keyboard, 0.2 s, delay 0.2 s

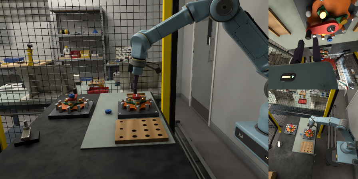R -2 218 849, -18 98 -1, 7 0 -100, 26. Base. Camera 318, -1 27 96, 100 3 0

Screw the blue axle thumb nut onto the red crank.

> a11 f1 s5 i1 q8 l1 z5
